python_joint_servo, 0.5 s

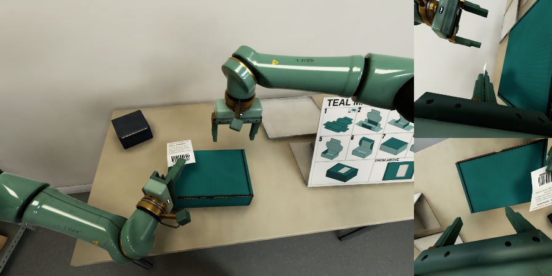R joints 94 21 -98 88 -121 98 35, 494 -76 190, 0 0 -100, -5 100 0, 96. L joints 65 36 -123 121 -24 -98 55, 420 73 159, 92 -40 -5, -6 -1 -100, 0. Torso joints 357. Base. Head 0 50. Camera 136 0 609, 64 0 -77, 0 -100 0
right.servo_j([1.644, 0.367, -1.712, 1.542, -2.117, 1.708, 0.607])
right.gripper.move(0.096)
left.servo_j([1.133, 0.629, -2.145, 2.116, -0.421, -1.702, 0.961])
left.gripper.move(0.000)
torso.move(0.357)
base.move(0.000, 0.000, 0.000)
head.move(0.001, 0.873)

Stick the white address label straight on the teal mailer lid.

right.servo_j([1.642, 0.367, -1.712, 1.541, -2.117, 1.707, 0.606])
left.servo_j([1.099, 0.460, -2.161, 2.047, -0.407, -1.692, 0.928])
